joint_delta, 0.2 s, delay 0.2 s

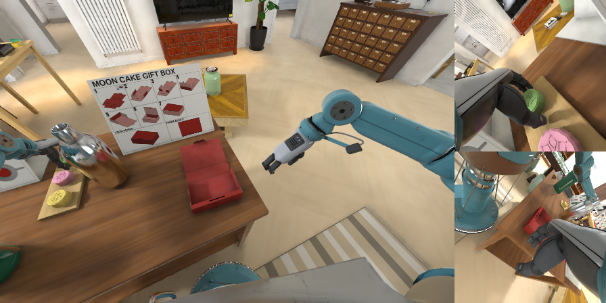R joints 61 63 -51 121 94 -76 -52, 411 -229 882, 15 -12 -98, -16 98 -14, 52, tips 16 14 124, 21 80 125, 4 81 125. L joints 66 46 -37 37 63 -49 -14, 642 556 791, 0 0 -100, -99 -14 0, 67, tips 15 -6 125, 21 -88 126, 4 -88 125. Torso joints 237. Base. Camera 173 -13 1285, 63 -11 -77, -17 -99 0

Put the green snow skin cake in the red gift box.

R500500500500500500500501t500500501i500501500m500500500 L500500500500500500500488t500494500i500506500m500508500 B500500500
